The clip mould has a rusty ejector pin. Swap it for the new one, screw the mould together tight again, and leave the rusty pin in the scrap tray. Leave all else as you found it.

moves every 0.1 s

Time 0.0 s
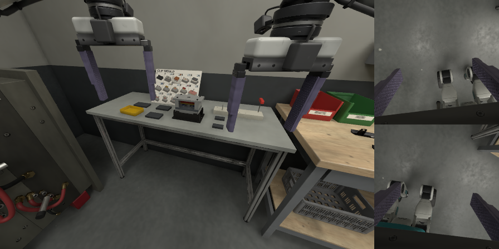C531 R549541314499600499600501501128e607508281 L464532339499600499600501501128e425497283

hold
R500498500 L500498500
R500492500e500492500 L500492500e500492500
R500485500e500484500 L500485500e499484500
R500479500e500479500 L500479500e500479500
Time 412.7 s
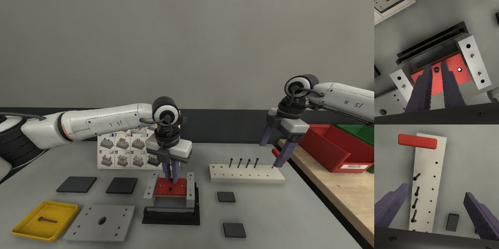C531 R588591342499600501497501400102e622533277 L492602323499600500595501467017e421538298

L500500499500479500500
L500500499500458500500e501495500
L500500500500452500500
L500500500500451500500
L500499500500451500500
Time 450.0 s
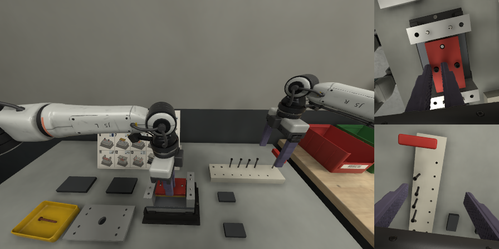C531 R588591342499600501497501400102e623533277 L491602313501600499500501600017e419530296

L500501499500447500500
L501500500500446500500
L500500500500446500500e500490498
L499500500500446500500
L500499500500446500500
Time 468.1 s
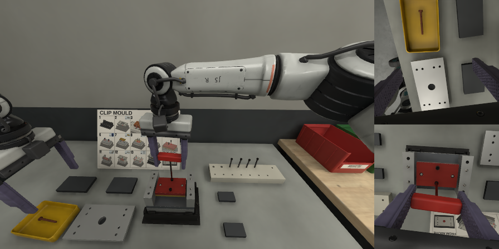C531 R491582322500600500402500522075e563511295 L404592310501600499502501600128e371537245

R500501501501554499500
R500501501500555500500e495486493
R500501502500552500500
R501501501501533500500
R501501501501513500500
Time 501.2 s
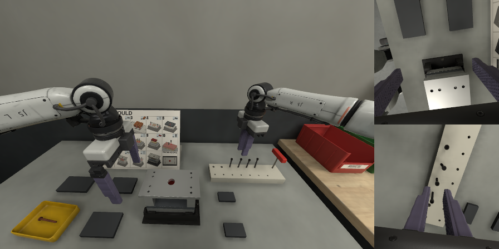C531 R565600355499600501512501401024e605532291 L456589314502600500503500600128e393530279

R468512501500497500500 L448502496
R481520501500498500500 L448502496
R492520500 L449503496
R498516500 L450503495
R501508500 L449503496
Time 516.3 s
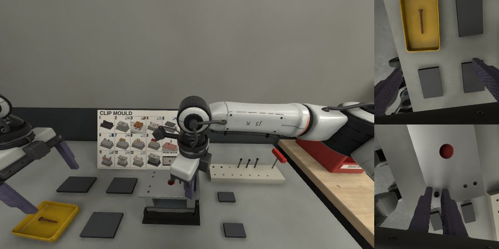C531 R509596309500600499544501590017e583533300 L405592310501600500503500600128e370539245

hold
hold
hold
hold
R500500500500504500500
R500500500500523500500
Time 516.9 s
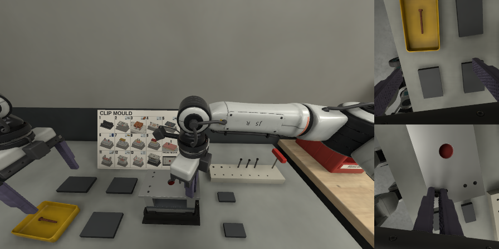C531 R509596309500600499546501589009e583533300 L405592310501600500503500600128e370539245

R500500500500543500500
R500500500500552500500e498492499
R500500500500553500500
R500500500500553500500
R500500500500553500500
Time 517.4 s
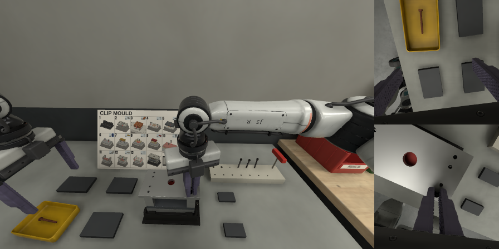C531 R509596308499600499597501526009e583530299 L405592310501600500503500600128e370539245

R500500500500554500500e499490498
R500500500500554500500
R500500500500553500500
R500500500500553500500
R500500500500553500500
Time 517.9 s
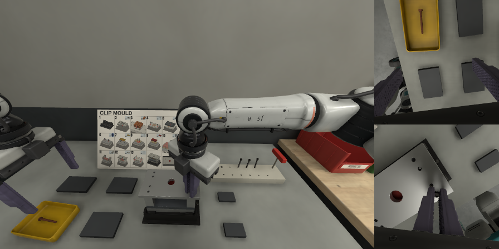C531 R509596307499600500565501424009e583526298 L405592310501600500503500600128e370539245

R500500500500553500500
R500500500500554500500
R501500500500554500500e499489497
R501500500500553500500
R500500500500553500500
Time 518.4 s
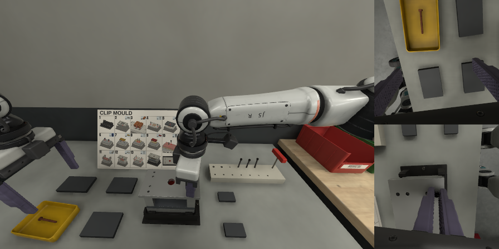C531 R509596307499600501479501402009e583521297 L405592310501600500503500600128e371539245

R500500500500553500500 L500500500
R500500500500553500500
R501500500500554500500e498488496
R501500500500554500500
R501501500500553500500
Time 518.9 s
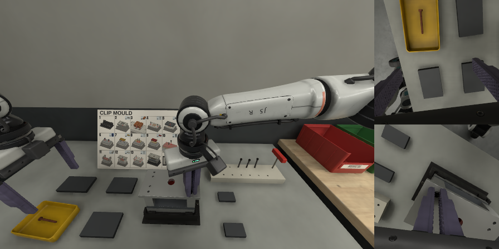C531 R508596307500600501403500477009e582515295 L405592310501600500503500600128e371539245

R501501500500553500500
R500501500500553499500
R500501500500553499500e494485495
R500501499500554500500
R501501499500554500500
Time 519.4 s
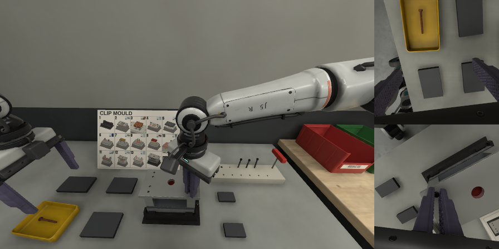C531 R508596308501600501423500564009e580509293 L405592310501600500503500600128e370539245

R501501499500553500500
R500501499500549500515
R500501500500531500508
hold
R500500500
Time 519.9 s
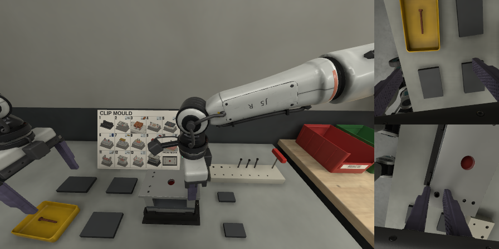C531 R508597309501600500491500600024e578504291 L405592310501600500503500600128e370539245

hold
hold
hold
hold
R500500500500477500500
R500500500500455500500
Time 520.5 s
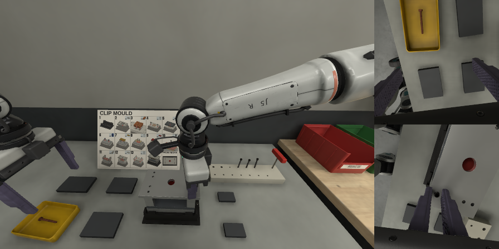C531 R508596308501600500476500597017e578505291 L405592310501600500503500600128e371539245

R500500500500448500500
R500500501500447500500
R500500500500446499500
R500499500500446500500e502510504
R500499501500447500500
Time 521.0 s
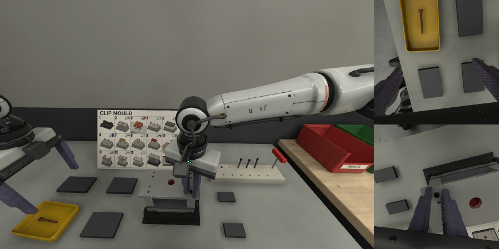C531 R508596308501600501405501531017e581512294 L405592310501600500503500600128e370539245

R500500500500447500500
R500500500500446500500
R500501500500446500500
R500501500500447500500
R500500500500447500500e501507502
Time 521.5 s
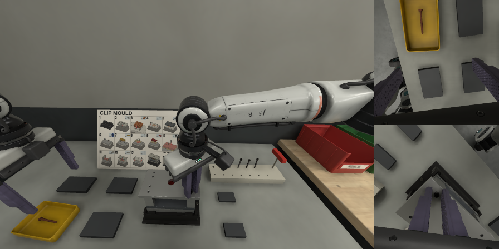C531 R508596307500600501418501443017e582519297 L405592310501600500503500600128e370539245

R500500500500447500500
R499499500500446500500
R500500500500446500500
R500500501500447500500
R500500500500447500500
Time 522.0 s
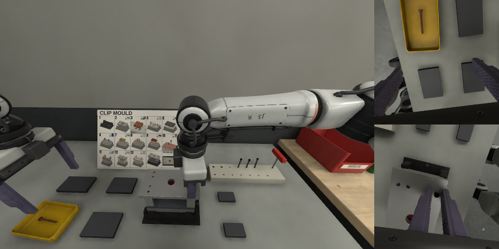C531 R509596307499600501516501401017e583524298 L405592310501600500503500600128e370539245

R500500500500447500500e500505501
R501500500500446500500
R500500500500446500500
R500500500500447500500
R500500500500447499500
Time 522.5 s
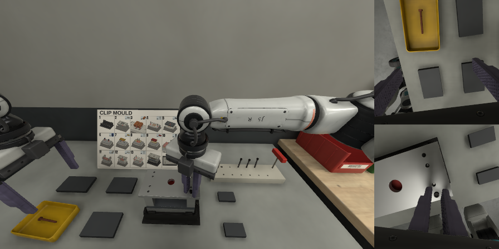C531 R510596308499600499593501463017e584528299 L405592310501600500503500600128e370539245

R500500500500446499500
R499500500500446500500e499504501
R500501500500447500500
R500501500500447500500
R500500500500447500500
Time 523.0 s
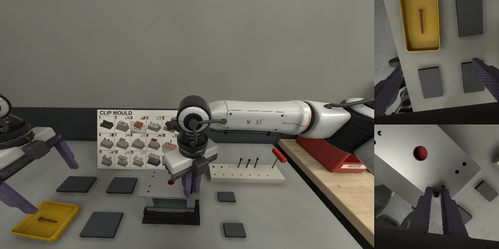C531 R509596309500600499580501560017e583531299 L405592310501600500503500600128e370539245

R500500500500450500500
R500500500500469500500
hold
R500500500501499500500
R500500500500500500483
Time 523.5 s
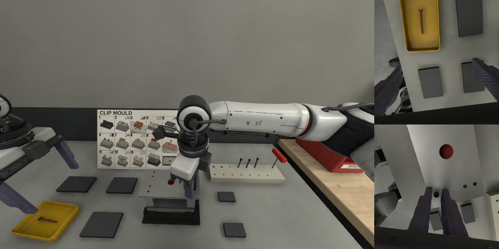C531 R509596309500600499543501590017e583533300 L405592310501600500503500600128e370539245

R500500500500500500500
hold
hold
hold
hold
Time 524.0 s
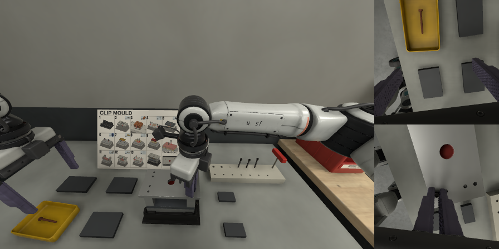C531 R509596309500600499543501590009e583533300 L405592310501600500503500600128e370539245

R500500500500504500500
R500500500500523500500e500493499
R500500500500543500500
R500500500500551500500
R500500500500553500500
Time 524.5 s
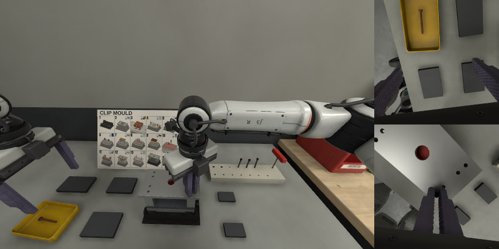C531 R509596308500600499589501546009e583531299 L405592310501600500503500600128e370539245

R500500500500554500500
R500500499500553500500
R500500499500553500500
R500500499500553500500e500490498
R500500499500554500500
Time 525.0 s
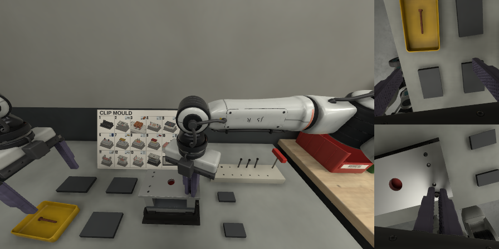C531 R509596307499600500585501448009e583527299 L405592310501600500503500600128e370539245

R500500499500554500500
R500500499500553501500
R500500499500553501500
R500500500499553500500
R500500500499553500500e498490498
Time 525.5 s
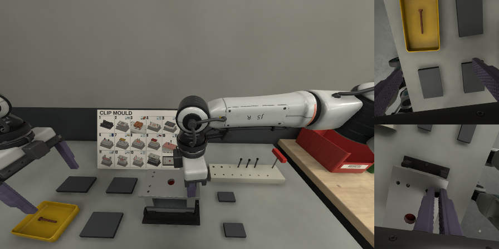C531 R509596307499600500500500400009e583524298 L405592310501600500503500600128e370539245

R500500500500554500500
R500500500501554500500
R500500500501553500500
R500500500500553500500
R500500500500553500500e497488496
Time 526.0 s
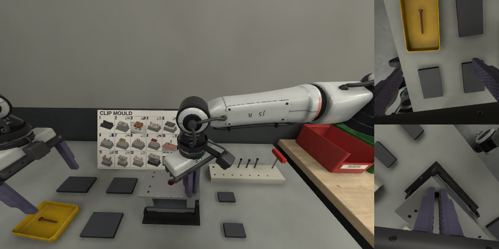C531 R508596307500600501415500448009e582519297 L405592310501600500503500600128e370539245

R500501500500553500500
R500501500500554500500
R500501500500554500500
R500501500500553500500
R500501500500553500500
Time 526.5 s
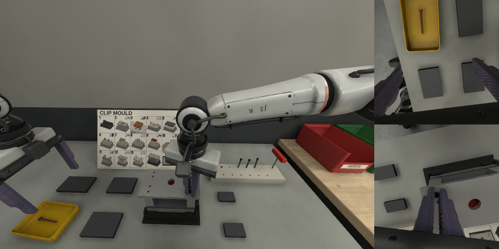C531 R508596308501600501411500546009e581513295 L405592310501600500503500600128e370539245

R500501500500554500500e494485494
R500501500500554500500
R500501500500553500500
R500501500500549500515
R500501500500531500509
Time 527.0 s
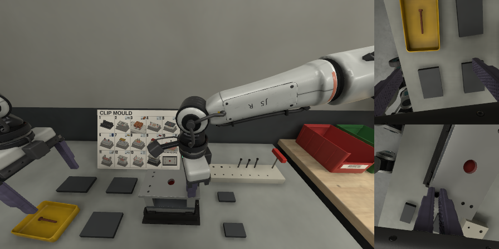C531 R508596309501600500486500599010e578505291 L405592310501600500503500600128e370539245

hold
hold
hold
hold
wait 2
R500499500500477500500
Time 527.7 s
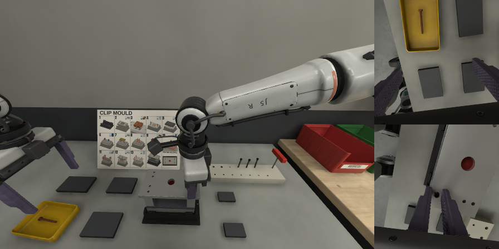C531 R508596308501600500485500599018e578505291 L405592310501600500503500600128e370539245

R500499500500454500500
R500500500500447500500
R500500500500447500500
R500500500500447499500
R501500500500446499500
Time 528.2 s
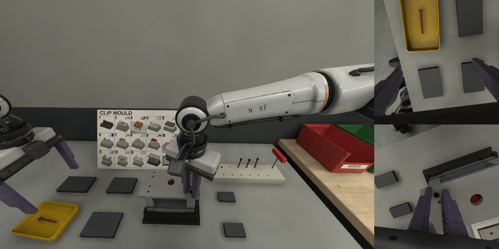C531 R508596308501600500413501549018e580512294 L405592310501600500503500600128e370539245

R500500500500446500500e503508503
R500500500500447501500
R500500501500447500500
R500500501500446500500
R500500500500446500500
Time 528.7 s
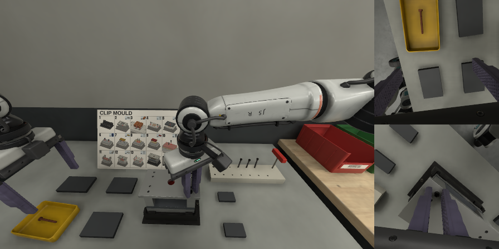C531 R508596307500600501419501442018e582518296 L405592310501600500503500600128e370539245

R500500499500446500500
R500500500500446500500
R500500500500447500500e501507502
R500500500500447500500
R500500500500446500500
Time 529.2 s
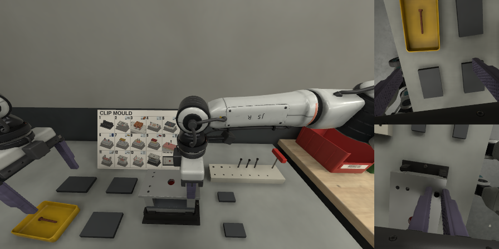C531 R509596307499600501508501400018e583523298 L405592310501600500503500600128e370539245

R500500500500446500500
R500500500500447500500
R500500500500446500500e499505501
R500500500500446500500
R500500500500447500500
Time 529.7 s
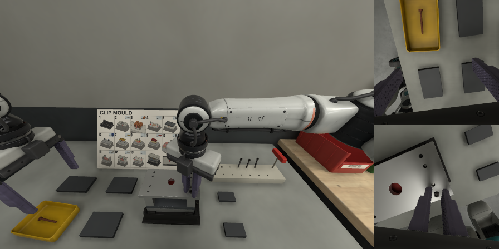C531 R509596308499600500590501455018e583527299 L405592310501600500503500600128e370539245

R500500500500447500500
R500500500500446499500
R500500500500446499500
R500501500500446500500e499504501
R500500500500446500500
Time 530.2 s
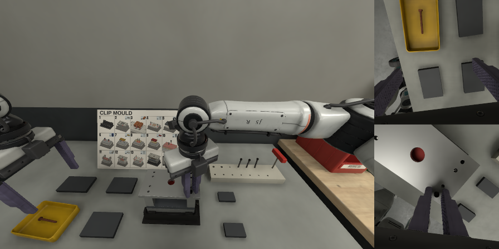C531 R509596308500600499584501554018e583531299 L405592310501600500503500600128e370539245

R500500500500447500500
R500500500500450500500
R500500500500469500500
R500500500
R500500500500499500500
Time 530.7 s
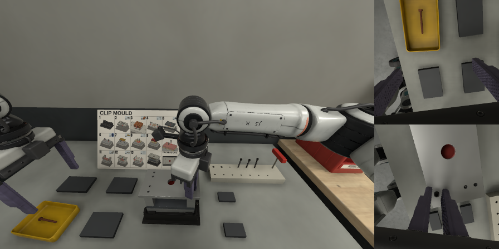C531 R509596309500600499541501591018e583533300 L405592310501600500503500600128e370539245

R500500500500500500482
hold
hold
hold
hold
hold
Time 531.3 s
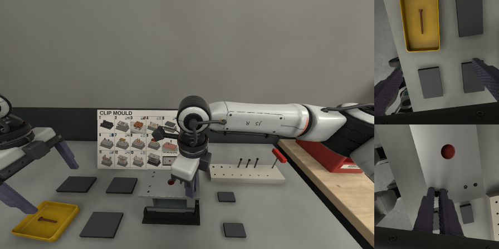C531 R509596309500600499541501591009e583533300 L405592310501600500503500600128e370539245

R500500500500504500500
R500500500500523500500
R500500500500543500500e500493499
R500500500500552500500
R500500500500553500500
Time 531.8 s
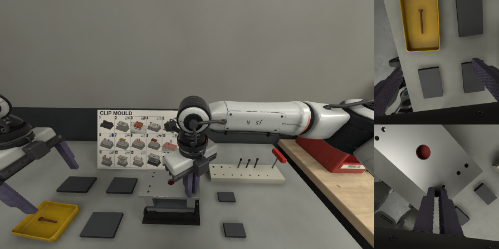C531 R509596308500600499582501557009e583532299 L405592310501600500503500600128e370539245

R500500500500554500500
R500500500500554500500
R500500500500554500500e500490498
R500500500500554500500
R500500500500554500500
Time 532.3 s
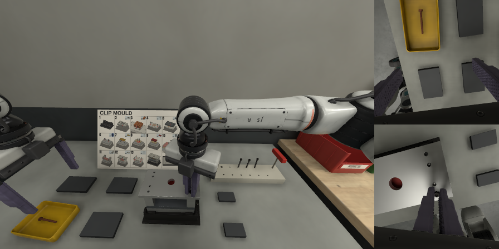C531 R509596308499600500586501449009e583527299 L405592310501600500503500600128e370539245

R500499500500553500500
R500500500500553500500
R500500500500554500500
R500500500500554500500
R500500499500554500500e499488497
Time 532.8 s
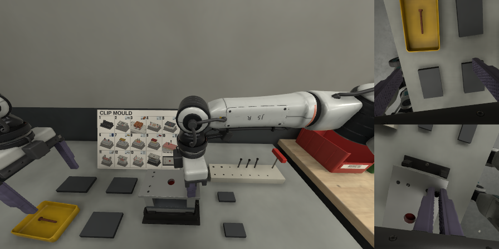C531 R509596307499600501511501401009e583524298 L405592310501600500503500600128e370539245

R500500499500554500500
R500500499500554500500
R500500499500554500500
R500500500500553500500
R500500500500553500500
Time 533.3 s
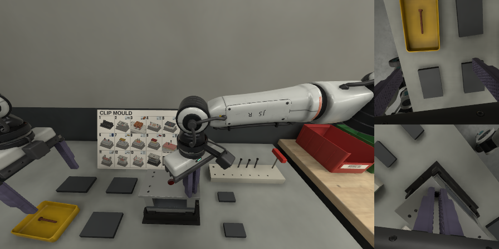C531 R508596307500600501415501448009e582519297 L405592310501600500503500600128e370539245

R500500499500554500500
R500500499500554500500e497487496
R500500499500554500500
R500500500500554500500
R500500500500554500500
